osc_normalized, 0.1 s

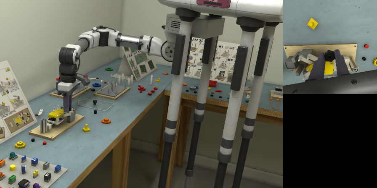R 430 500 114, 0 -1 -100, -44 90 0, 23. Base. Camera -516 1405 661, 51 -79 -34, -82 -57 9

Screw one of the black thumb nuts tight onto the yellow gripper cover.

[0.067, 0.024, -0.007, -0.004, 0.004, 0.200, 1.00, 0.000, 0.000, 0.000]
